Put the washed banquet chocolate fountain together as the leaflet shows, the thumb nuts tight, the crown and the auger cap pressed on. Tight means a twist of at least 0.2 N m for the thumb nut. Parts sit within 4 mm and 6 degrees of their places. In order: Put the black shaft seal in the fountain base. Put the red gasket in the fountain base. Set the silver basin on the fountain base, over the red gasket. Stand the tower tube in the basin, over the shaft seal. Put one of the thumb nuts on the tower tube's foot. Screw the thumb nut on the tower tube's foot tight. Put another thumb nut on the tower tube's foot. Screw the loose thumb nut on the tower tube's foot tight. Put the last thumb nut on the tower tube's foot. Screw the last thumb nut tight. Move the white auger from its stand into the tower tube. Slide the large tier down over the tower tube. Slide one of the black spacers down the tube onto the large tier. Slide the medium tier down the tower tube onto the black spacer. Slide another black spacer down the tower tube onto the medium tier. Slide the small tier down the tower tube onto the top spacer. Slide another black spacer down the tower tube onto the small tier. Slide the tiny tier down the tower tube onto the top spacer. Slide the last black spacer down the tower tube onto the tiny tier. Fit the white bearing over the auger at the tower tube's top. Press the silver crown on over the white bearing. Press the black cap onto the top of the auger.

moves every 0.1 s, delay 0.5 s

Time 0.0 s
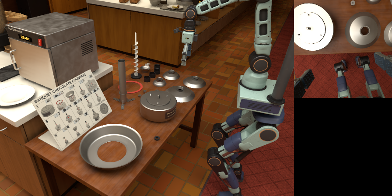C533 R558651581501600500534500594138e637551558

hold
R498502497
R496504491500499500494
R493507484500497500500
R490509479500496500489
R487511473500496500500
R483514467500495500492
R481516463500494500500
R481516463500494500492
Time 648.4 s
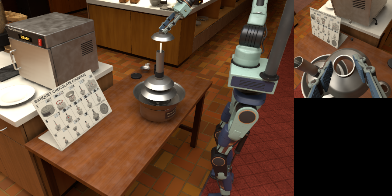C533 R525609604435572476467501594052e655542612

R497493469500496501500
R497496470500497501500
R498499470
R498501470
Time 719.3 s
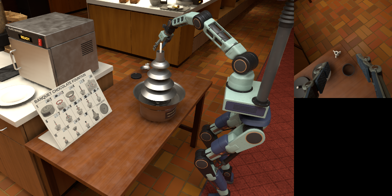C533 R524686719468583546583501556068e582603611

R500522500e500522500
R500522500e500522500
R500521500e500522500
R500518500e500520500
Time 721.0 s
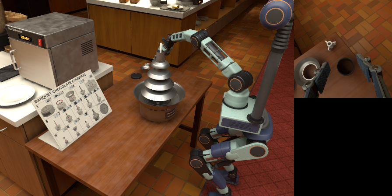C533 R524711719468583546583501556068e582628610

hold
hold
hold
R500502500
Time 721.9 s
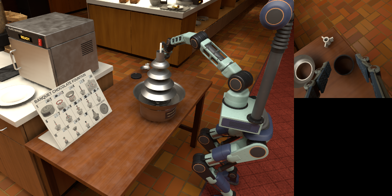C533 R524719719468583546583501556064e581631612

R500505500
R500505500
R500506500
R500506500
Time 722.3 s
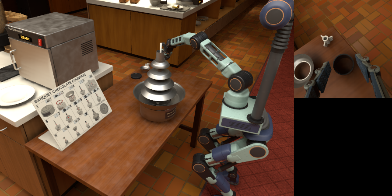C533 R524722719468583546583501556064e581632613

R500506500
R500506500
hold
R500501500
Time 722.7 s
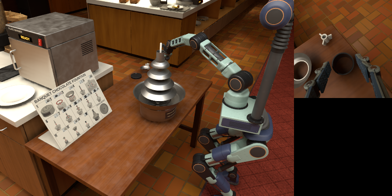C533 R524724719468583546583501556064e581633613

hold
hold
R500500500500500500474
hold
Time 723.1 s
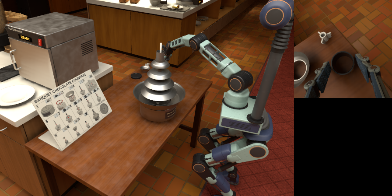C533 R524727719468583546583501556064e581635614

hold
hold
hold
hold
hold
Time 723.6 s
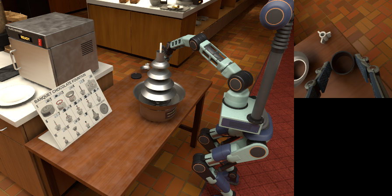C533 R523727719468583546583501556052e581635614

hold
R500499500
R500497500
R500495500
R500495500
R500494500
R500493500
R500493500
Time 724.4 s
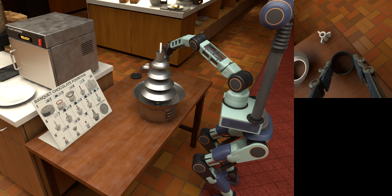C533 R523726719468583546583501556049e581634613

R500493500
R500495500
R500497500
hold
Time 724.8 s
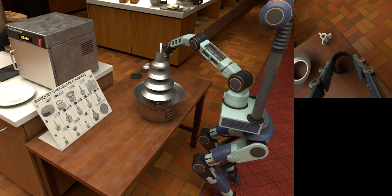C533 R524724719468583546583501556049e581633613

R500499500
hold
hold
hold
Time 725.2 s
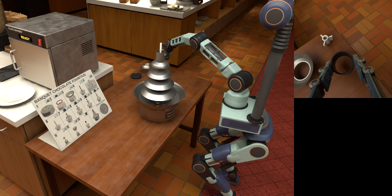C533 R524722719468583546583501556049e581632612

R500497499
R499494498
R499490497
R500489496
R500484495
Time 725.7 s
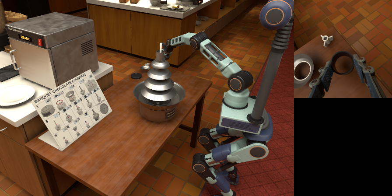C533 R524721719468583546583501556049e581632612

R500480493
R500477489
R500475486
R500473482
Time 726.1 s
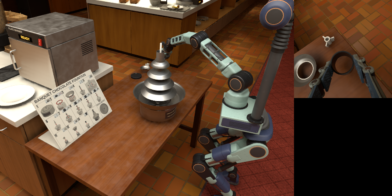C533 R523718718468582546583501556049e581629611

R500471479
R499469477
R499468476
R498469474
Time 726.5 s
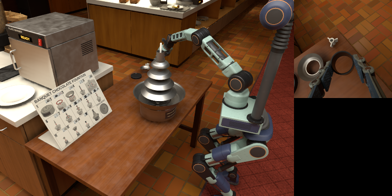C533 R523708713467582546583501556049e582621606

R499469474
R499470475
R500469475
R499469474
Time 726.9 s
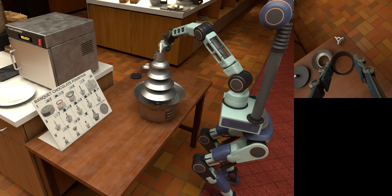C533 R523694703467582547583501556049e584610596

R499468475
R499469475
R499468474e508488476
R499468474
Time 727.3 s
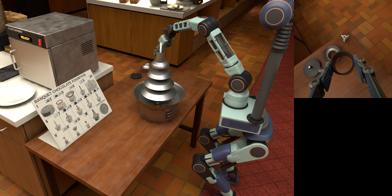C533 R522681692467582546583501556049e587601585

R499469474
R500469475
R500469474
R500469474
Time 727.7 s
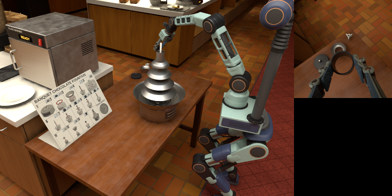C533 R522667681467582546583501556049e591594575

R499470473
R498471472
R498474471500501500500
R499476469
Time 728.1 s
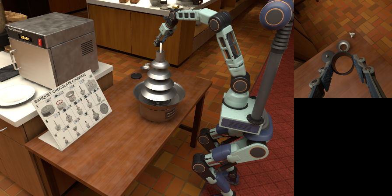C533 R522653669467582546583501556049e596589566

R499479467500502500500
R498481466
R498483465499502499500
R498483464499502499500
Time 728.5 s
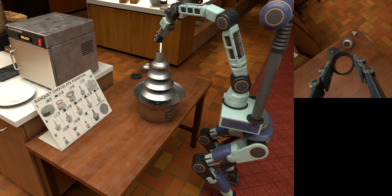C533 R521640657468582547583501556049e603585559

R498482464500502500500
R498482464500502500500
R498482464499503500500
R497483464
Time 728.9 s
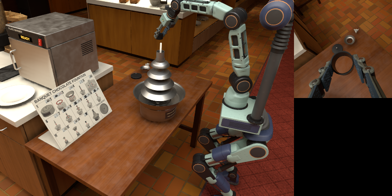C533 R521632642469582548584501554049e611582554

R498483464500502499500
R499482463500502499500
R498482464500502500500
R498482464500502500500
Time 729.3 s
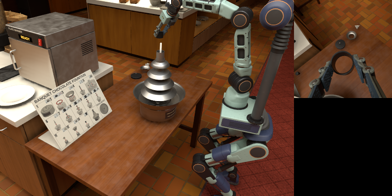C533 R520624626470582549586501550049e618580551

R499483463499503500500
R498483463
R498484465500502499500
R499486465500502499500
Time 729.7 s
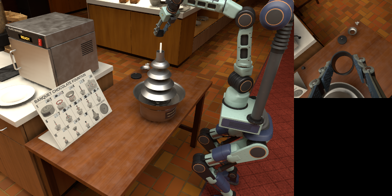C533 R519616610472582550588501548049e621580550

R498488465500502500500
R500491467
R500494468
R500497470
